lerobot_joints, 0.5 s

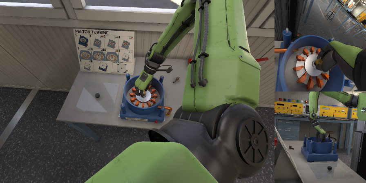R joints -59 133 108 27 43, 372 -294 136, 5 -10 -99, -14 98 -10, 20, tips 15 30 125, 24 63 126, 6 66 125, -10 40 66. Torso joints 705. Base. Head -37 57. Camera 105 -42 707, 43 -33 -84, -61 -80 0
{"j1.pos": -59.1, "j2.pos": 132.9, "j3.pos": 107.7, "j4.pos": 27.0, "j5.pos": 42.9, "grip.pos": 20, "thumb_x.pos": 15.2, "thumb_y.pos": 29.7, "thumb_z.pos": 124.6, "index_x.pos": 24.0, "index_y.pos": 63.1, "index_z.pos": 125.8, "middle_x.pos": 6.4, "middle_y.pos": 65.5, "middle_z.pos": 125.2, "ring_x.pos": -9.9, "ring_y.pos": 40.3, "ring_z.pos": 65.7, "t1.pos": 705.2, "forward.pos": 0.0, "left.pos": 0.0, "turn_left.pos": 0.0, "pan.pos": -37.3, "tilt.pos": 57.3}

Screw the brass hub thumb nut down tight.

{"j1.pos": -56.2, "j2.pos": 125.9, "j3.pos": 111.6, "j4.pos": 18.9, "j5.pos": 51.9, "grip.pos": 2, "thumb_x.pos": 18.3, "thumb_y.pos": 57.5, "thumb_z.pos": 113.2, "index_x.pos": 21.0, "index_y.pos": 46.6, "index_z.pos": 119.7, "middle_x.pos": 5.2, "middle_y.pos": 51.3, "middle_z.pos": 118.9, "ring_x.pos": -9.9, "ring_y.pos": 40.4, "ring_z.pos": 60.6, "t1.pos": 705.2, "forward.pos": 0.1, "left.pos": 0.0, "turn_left.pos": 0.0, "pan.pos": -37.3, "tilt.pos": 57.3}
